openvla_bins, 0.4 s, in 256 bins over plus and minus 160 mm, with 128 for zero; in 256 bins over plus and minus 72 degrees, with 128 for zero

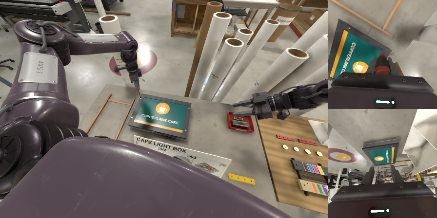R 350 3 531, -67 20 71, -31 80 -52, 47. L -183 -164 745, 0 55 84, -21 -82 54, 29. Base. Head 23 57. Camera 1625, 0 -54 -84

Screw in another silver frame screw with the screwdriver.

128 128 128 128 128 128 108 129 128 128 128 171 196 1 128 128 128 128 128
